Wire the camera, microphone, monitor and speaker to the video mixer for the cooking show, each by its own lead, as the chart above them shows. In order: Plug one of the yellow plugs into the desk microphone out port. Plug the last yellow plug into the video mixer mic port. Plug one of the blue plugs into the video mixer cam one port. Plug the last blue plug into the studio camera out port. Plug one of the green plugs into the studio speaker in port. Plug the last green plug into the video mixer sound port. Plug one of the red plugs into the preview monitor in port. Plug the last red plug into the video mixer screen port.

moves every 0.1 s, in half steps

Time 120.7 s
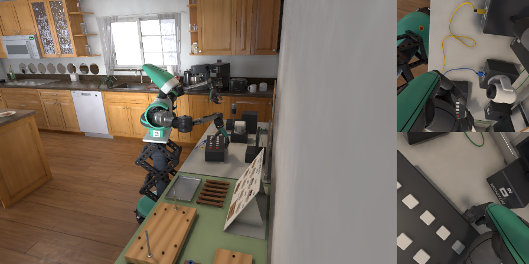C522 R529695675457590496590543507096t515490623i523599626m505604626r488606622l473602604e471631611 L541646790552521417532405496011t515472624i515434625m506457574r490460566l478460559e444634846

R561436456507498487500t500516501i498501500r500489500l500490505
R567426434507498481500t500512500i499505499r500489500l500489504
R570422423508498480500t500511499i499503499r500489500l500490502e474478481
R569428422507498481500t500512500i500502500r500489500l500489501e480480486
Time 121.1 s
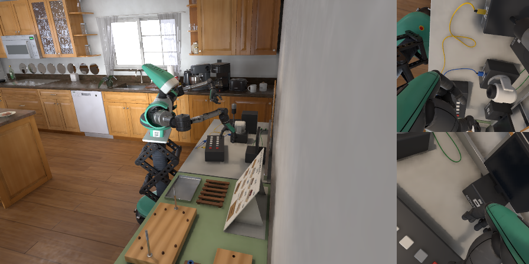C522 R543681663467595500594532510080t515508624i521601626m504606626r488591622l473587609e468628608 L541646790552521417532405496011t515472624i515434625m506457574r490460566l478460559e444634846

R564436423505500483500t500515500i500503499r500489500l500489500
R555456433504500487500t500513501r500489500l500489500
R544474442t500510500r500488500l500489500
R524490465500500497500t500509500r500488500l500489500
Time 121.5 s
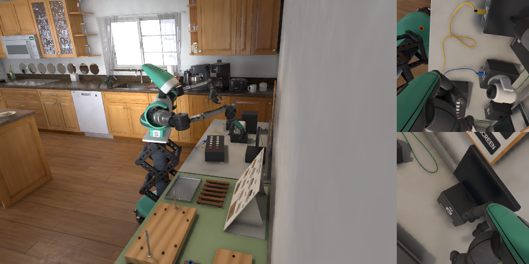C522 R555672649476597503596524511065t515524625i521603625m504606626r488577622l472573609e467626607 L541646790552521417532405496011t515472624i515434625m506457574r490460566l478460559e444634846

Rt500500499i500496501m500499500r500515501l499514500
R500500500t500506498i500491502m500495500r500524500l500528497
Rt500501500i500495500r500492499l501494499
Rt500499500i500493499m500492499r500493498l501489499
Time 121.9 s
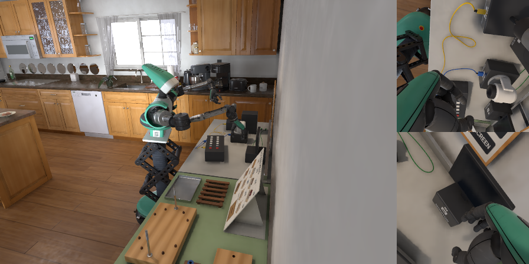C522 R556671647476597503597523511054t515530624i521596626m504602626r487586623l472585610e467626608 L541646790552521417532405496011t515472624i515434625m506457574r490460566l478460559e444634846

Rt500499501i500492499m500489500r500494498
Ri500489500m500488500r500498499l500497499
Rt500500501i500488500m500488500r500490500l500495500
Rt500502500i500488500m499488500r500488500l500494500 B501504501
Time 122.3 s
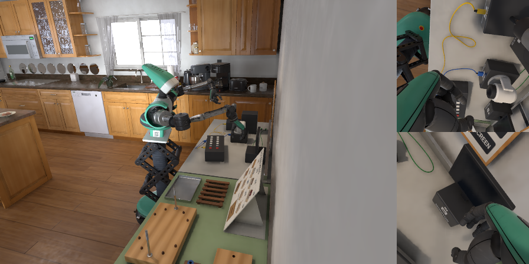C522 R556671647476597502597523511042t515528625i521583626m505588625r487575622l472571609e467626608 L541646790552521417532405496011t515472624i515434625m506457574r490460566l478460559e444634846

Rt500503500i500489500m499488500r500489500l500495500 B504512502
Ri500488500m500488500r500495500l500496500 B507523503
Ri500487500m500488500r500496500 B511534505
Ri500494500m500488500 B514544507
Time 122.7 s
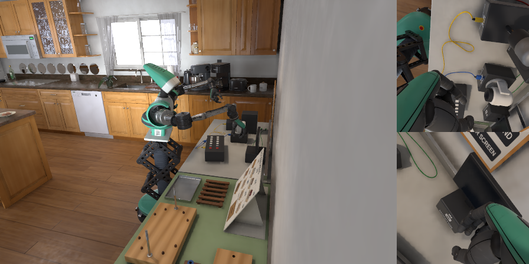C522 R559671656476597503597523512024t515531625i521568626m504572625r487564622l472566609e471626616 L543646798553522418532405495011t515472624i515434625m506457574r490460566l478460559e446634855

Ri500495500m500495500 B517552508
Rm500495500 B518559508
Rt500508497i500494498m500498499 B520564509
Rt499500500i500499500m500497500 B521566510
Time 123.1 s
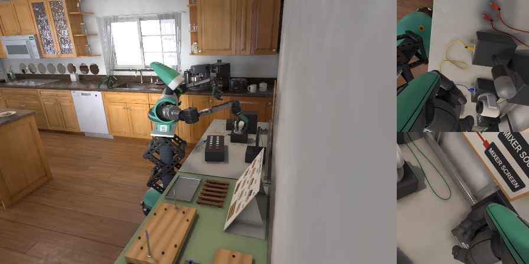C522 R569671683476597502596523514014t515533624i521562625m504564625r487563622l472565609e482626641 L549646825554521419532405497011t515472624i515434625m506457574r490460566l478460559e451634879

Rt500498500 B521566510
Rt500496501 B520565510
B519562509
R497498497501500499500 B518556508
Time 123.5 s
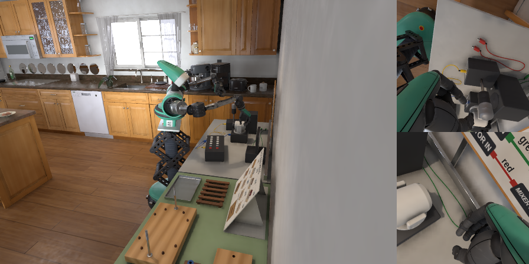C522 R580671715476597501596524517016t515532624i521563626m504563625r487563622l472565609e493626669 L556647856557521420532405498011t515472624i515434625m506457574r490460566l478460559e456634906

B515548507
B512539506
B509529505
B506518503
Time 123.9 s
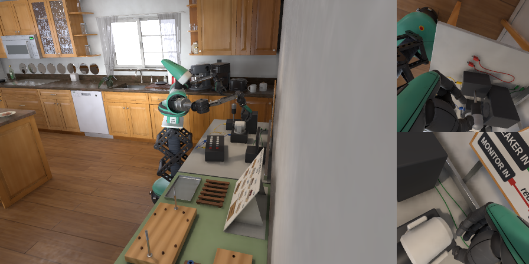C522 R586671735476597501596523519016t515532624i521563626m504563625r487563622l472565609e500626687 L559647876558521421532405499011t515472624i515434625m506457574r490460566l478460559e459634923

hold
hold
hold
hold
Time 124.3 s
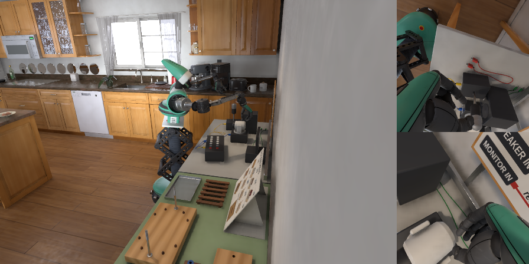C522 R586671736477597501596523519016t515532624i521563626m504563625r487563622l472565609e501626689 L559646876558521422532405498011t515472624i515434625m506457574r490460566l478460559e459634925

hold
R514498485503500494500
R529500464505500489500
R541514442507502484500
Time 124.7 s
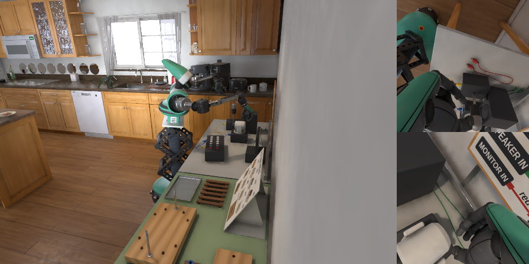C522 R589671733480598503596519519016t515532624i521563626m504562625r487563622l472565609e500627688 L560647877558521422532405498011t515472624i515434625m506457574r490460566l478460559e459634925

R549534436508502480500
R555558433507502481500
R559580435505502486500
R555592439504500487500
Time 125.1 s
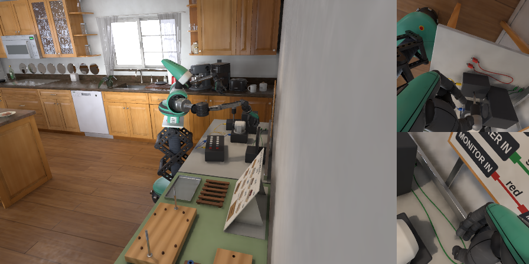C522 R600682720491599507598507519016t515531624i521563626m504562625r487563622l472565609e500633687 L559646877558521422532405498011t515472624i515434625m506457574r490460566l478460559e459634925

R547596445505500486500e513538512
R531596461504502487500
R519590477503502489500
R508574491
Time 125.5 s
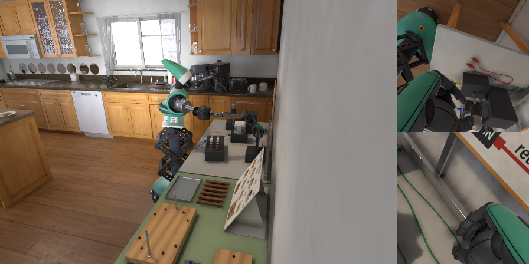C522 R608701711499599510598499519016t515531624i521563626m504562625r487563622l472565609e502641690 L560646877558521422532405498011t515472624i515434625m506457574r490460566l478460559e459634925

R503554497501500496500
R500530500
hold
hold
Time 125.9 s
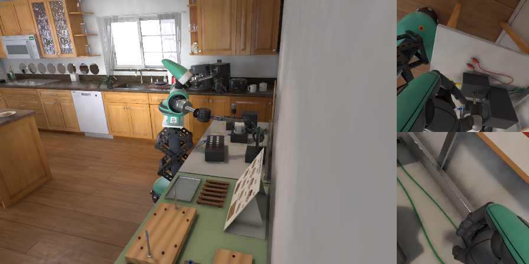C522 R608709711501599511598497519016t515531624i521563626m504562625r487563622l472565609e502645691 L560646877558521422532405498011t515472624i515434625m506457574r490460566l478460559e459634925

hold
R500512500
R501528501
R501540501
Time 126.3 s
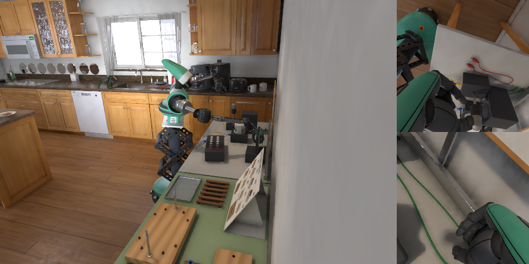C522 R608712711501599511598497519016t515531624i521563626m504562625r487563622l472565609e503646692 L559646877558521422532405498011t515472624i515434625m506457574r490460566l478460559e459634925

R504540498
R503536497
R500526500
R499514499
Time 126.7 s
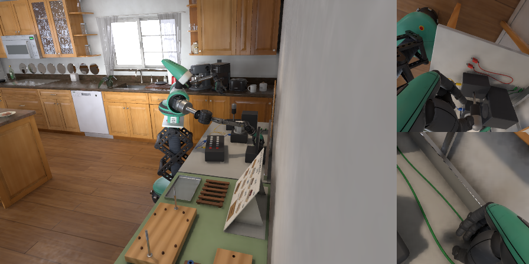C522 R609719711501599511598497519016t515531624i521563626m504562625r487563622l472565609e504650694 L560646877558521422532405498011t515472624i515434625m506457574r490460566l478460559e459634925

hold
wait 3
Rm500501500
R497502500500502500500
R487504493
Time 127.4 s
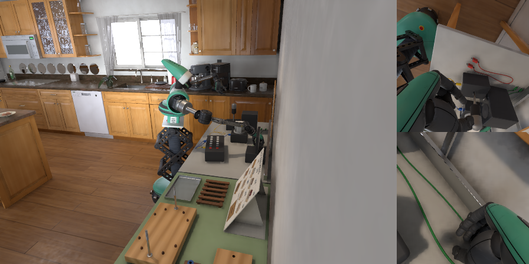C522 R609719711501599511598497518016t515532624i521563626m504563625r487563622l472565609e504650694 L559646877558521422532405498011t515472624i515434625m506457574r490460566l478460559e459634925

R474504487500502500500
R460504479500504500500
R453504474500506500500t500498501
R444504469500508500500m500500501
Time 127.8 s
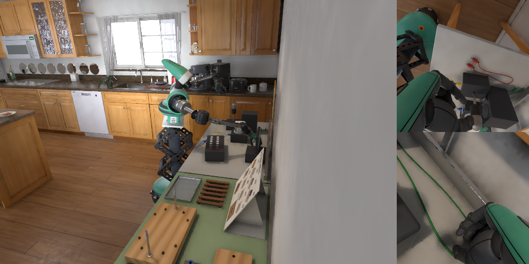C522 R602719707503599511599496515015t515533624i521563626m504563625r487563622l472565609e497648687 L559646877558521422532405498011t515472624i515434625m506457574r490460566l478460559e459634925

R435504466501508501500
R425504465501510501500t499496501
R421504467500512503500t499497500
R421504467500516503500t499497500
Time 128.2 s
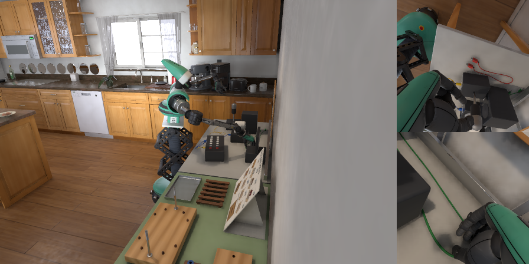C522 R589719701504599510600496508016t515532625i521563626m504563626r487563622l472565609e484645678 L559646877558521422532405498011t515472624i515434625m506457574r490460566l478460559e459634925

R423504465501518501500t499497500
R427504461501520501500m501499500
R429504455500520503500
R436504448500520503500m500499500
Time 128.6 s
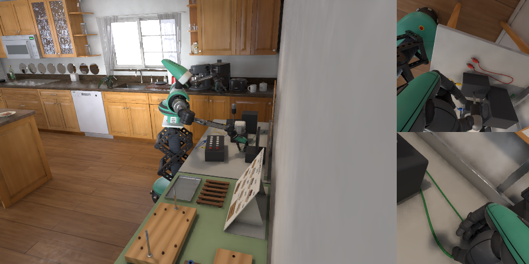C522 R574719693505599510600496495017t515530624i521563626m505562626r487563621l472565609e471641672 L559646877558521422532405498011t515472624i515434625m506457574r490460566l478460559e459634925

R445504439501518501500t500499501
R454504432501516501500
R461504425500514500500t499499500
R468504420499512501500m500501500
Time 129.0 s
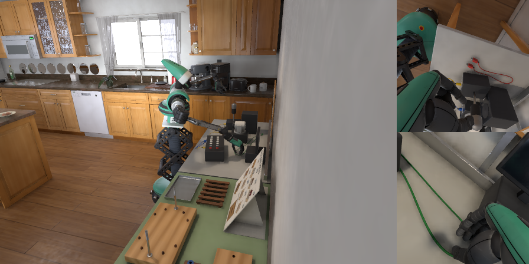C522 R565719680506599510599496484016t516531625i521563626m504562625r487563621l472565609e461638669 L559646877558521422532405498011t515472624i515434625m506457574r490460566l478460559e459634925

R475504419499508501500
R478504419501506501500
R479502417501506501500t499499500
R481502416r500501500
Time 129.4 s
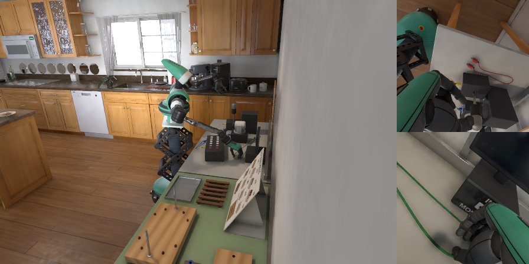C522 R560719664506599510598496479017t515530624i521563626m504562625r488562621l472565609e457636669 L559646877558521422532405498011t515472624i515434625m506457574r490460566l478460559e459634925

R481504416500504500500t499500500m499501500
R481502418500504500500
R478502419499504501500r500501501
R476502420500504500500
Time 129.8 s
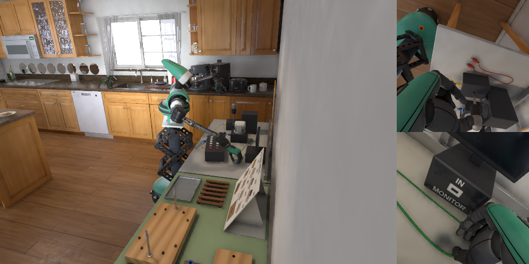C522 R556719648506599509597496476017t514531624i521563626m503563625r488563621l472565609e457636669 L559646877558521422532405498011t515472624i515434625m506457574r490460566l478460559e459634925

R474502420500504500500
R472504422500504500500t500501500
R472504422500504500500m501500500
R467502425500504500500
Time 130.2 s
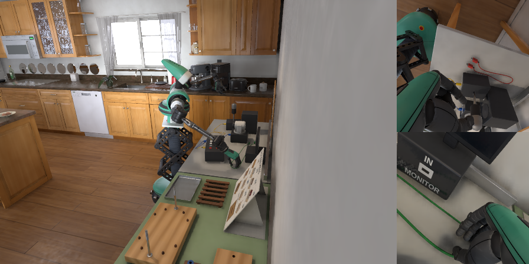C522 R551719632506599509596496474016t514531624i521563626m504563625r488563622l472565609e458637669 L559646877558521422532405498011t515472624i515434625m506457574r490460566l478460559e459634925

R457502432500504500500t501500500
R442504451r499501500
R428504471499502501500
R421504491
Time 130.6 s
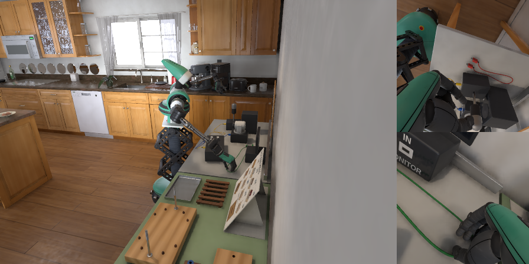C522 R541719621507599508596496472016t515532624i521563626m504563625r487564622l472565609e455636669 L560646877558521422532405498011t515472624i515434625m506457574r490460566l478460559e459634925

R419502504
R428504509r500499500
R438504510
R449504510t499498501r500498500
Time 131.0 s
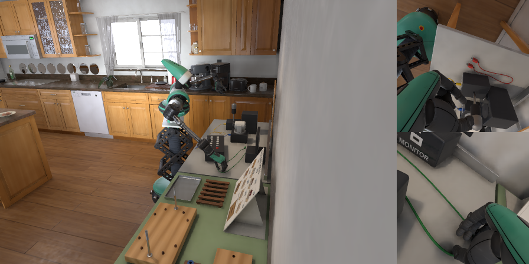C522 R526719622507599508596496472015t515532624i521563626m504563625r487565622l472565609e443631669 L559646877558521422532405498011t515472624i515434625m506457574r490460566l478460559e459634925

R458504507
R476504505
R490504502r500498500
Rt499497500
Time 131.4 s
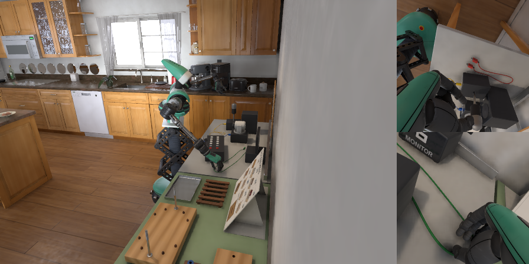C522 R521719623507599508596496472015t515533624i521563626m504563625r487564622l472565609e439629670 L559646877558521422532405498011t515472624i515434625m506457574r490460566l478460559e459634925

hold
R499500501t500496500r501498500 L501500499501502501500
R500478500t500497501 L507504493506512503500
R504450504t500499500e479486505 L517510485513522504500
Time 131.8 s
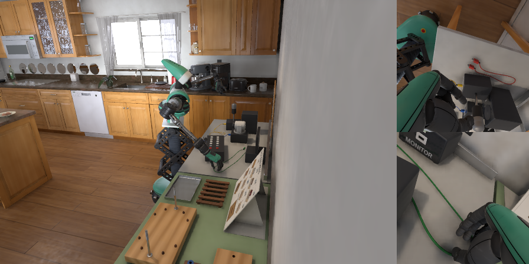C522 R521716623506599508596496472019t515529625i521563626m504563625r488562622l472565609e439628670 L560647876554524419533406494011t515472624i515434625m506457574r490460566l478460559e461634924

R522426521t500502500r500501500 L528518477520536505500
R539414543 L536526474526546505500
R557414565 L543530469531552505500
R570418580503500500500 L547532465534556502500t500503500i500498500
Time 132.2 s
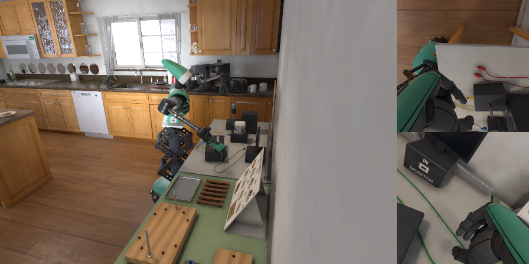C522 R529699633506599508596496472017t515531624i521563626m504563625r488563622l472565609e435620672 L566653870524541412530411466011t515472624i515434625m506457574r490460566l478460559e479634918

R578434593506500500500 L547532459537558496500t500509500i500492500
R579448597507498498500 L547532456535560492500t500511500i500490500
R584468601511498497500 L544532456534560488500
R588482602514496497500e551504493 L544530456532558484500
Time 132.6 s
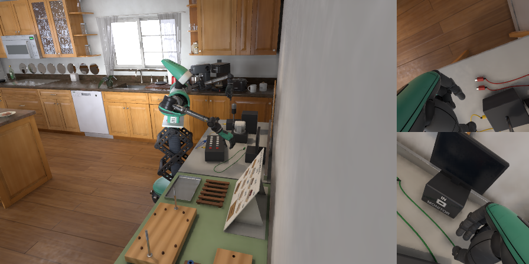C522 R546690653507599514596497473017t515531624i521563626m504563625r488563622l472565609e441615672 L574660862491561421504421439027t515482624i515424626m506457574r490460566l478460559e498633905

R591496602517496497500e555524489 L544532456532558481500e549484445
R589502601518496495500 L544534456529558478500
R588506599522494494500 L543534455525558474500
R585508599527492495500 L541536456522560471500
